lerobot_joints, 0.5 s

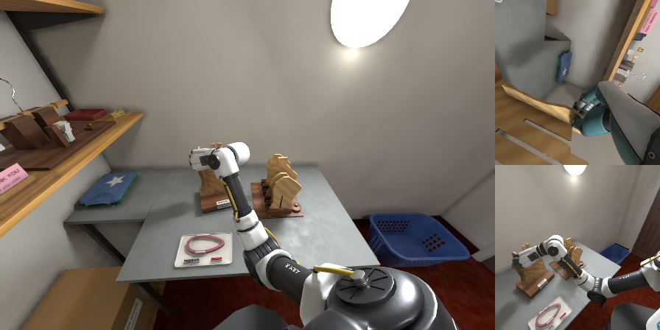R joints 34 4 108 29 -79 -93, 640 -194 291, 86 -20 -47, 19 98 -8, 1, tips 15 39 125, 21 55 126, 4 54 125, -12 53 121, -27 50 109. Torso joints 361. Base. Head -33 36. Camera 80 -51 696, 66 -44 -61, -54 -84 1
{"j1.pos": 34.1, "j2.pos": 3.9, "j3.pos": 107.7, "j4.pos": 29.4, "j5.pos": -78.6, "j6.pos": -92.9, "grip.pos": 1, "thumb_x.pos": 14.7, "thumb_y.pos": 38.9, "thumb_z.pos": 124.6, "index_x.pos": 21.5, "index_y.pos": 55.2, "index_z.pos": 125.9, "middle_x.pos": 3.6, "middle_y.pos": 54.3, "middle_z.pos": 125.4, "ring_x.pos": -12.2, "ring_y.pos": 52.8, "ring_z.pos": 121.2, "little_x.pos": -27.2, "little_y.pos": 50.1, "little_z.pos": 109.4, "t1.pos": 360.9, "forward.pos": 0.0, "left.pos": 0.0, "turn_left.pos": 0.0, "pan.pos": -33.0, "tilt.pos": 36.0}

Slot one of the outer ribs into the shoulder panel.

{"j1.pos": 30.7, "j2.pos": 4.0, "j3.pos": 105.9, "j4.pos": 29.8, "j5.pos": -74.1, "j6.pos": -95.3, "grip.pos": 0, "thumb_x.pos": 14.1, "thumb_y.pos": 55.9, "thumb_z.pos": 118.3, "index_x.pos": 20.0, "index_y.pos": 44.1, "index_z.pos": 121.5, "middle_x.pos": 3.9, "middle_y.pos": 50.5, "middle_z.pos": 123.6, "ring_x.pos": -12.0, "ring_y.pos": 50.7, "ring_z.pos": 120.3, "little_x.pos": -27.2, "little_y.pos": 50.0, "little_z.pos": 109.4, "t1.pos": 360.9, "forward.pos": -0.1, "left.pos": 0.0, "turn_left.pos": 0.0, "pan.pos": -32.9, "tilt.pos": 36.1}
